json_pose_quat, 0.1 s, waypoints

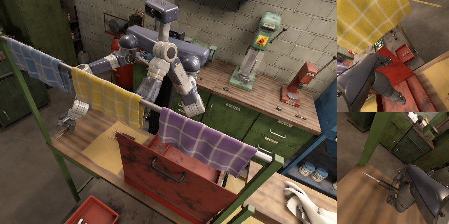R 577 -271 27, 0 0 -100, 0 -100 0, 2, tips 18 33 107, 19 56 108, 7 45 65, -10 42 58, -22 41 53. L 562 189 399, 0 0 -100, -100 0 0, 96, tips 15 12 123, 21 -106 124, 4 -106 125, -13 -107 122, -28 -104 102. Base. Camera 1013 450 873, -71 -24 -66, -44 89 15
{"right": {"position": [0.577, -0.271, 0.027], "rotation": [0.001, 1.000, 0.000, 0.000], "gripper": 0.002, "thumb": [0.018, 0.033, 0.107], "index": [0.019, 0.056, 0.108], "middle": [0.007, 0.045, 0.065], "ring": [-0.010, 0.042, 0.058], "little": [-0.022, 0.041, 0.053]}, "left": {"position": [0.562, 0.189, 0.399], "rotation": [0.001, 0.707, -0.707, -0.001], "gripper": 0.096, "thumb": [0.015, 0.012, 0.123], "index": [0.021, -0.106, 0.124], "middle": [0.004, -0.106, 0.125], "ring": [-0.013, -0.107, 0.122], "little": [-0.028, -0.104, 0.102]}, "base": [0.000, 0.000, 0.000]}

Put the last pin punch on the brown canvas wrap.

{"right": {"gripper": 0.001, "thumb": [0.018, 0.037, 0.105], "index": [0.019, 0.052, 0.106], "ring": [-0.010, 0.041, 0.058], "little": [-0.021, 0.041, 0.053]}}
